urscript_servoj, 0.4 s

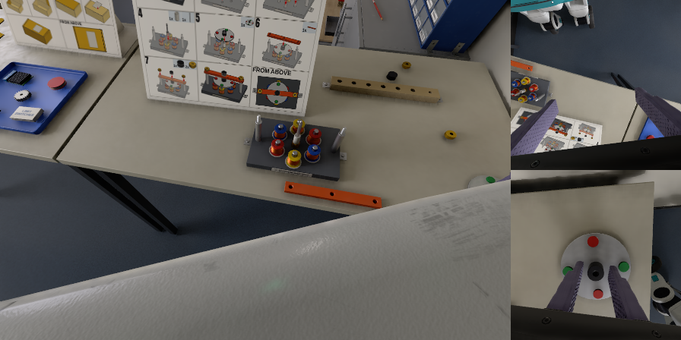R joints 80 113 -103 100 90 -67 -66, 212 -619 23, 0 0 -100, -79 61 0, 42. L joints 144 32 -102 78 -48 115 -129, 397 190 482, 0 0 -100, 0 100 0, 128. Torso joints 409. Base. Head -14 60. Camera 135 -16 511, 49 -12 -87, -24 -97 0
servoj([1.3969, 1.9768, -1.7965, 1.7472, 1.5713, -1.1775, -1.1557]) # right
rq_move(172) # right
servoj([2.5048, 0.5498, -1.7879, 1.3527, -0.8338, 2.0073, -2.2564]) # left
rq_move(0) # left
set_torso([0.409])
set_base([0.000, 0.000, 0.0000])
set_head([-0.2374, 1.0471])

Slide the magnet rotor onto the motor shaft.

servoj([1.3968, 1.9785, -1.7969, 1.7486, 1.5707, -1.1755, -1.1561]) # right
rq_move(255) # right
set_base([0.000, 0.000, -0.0001])
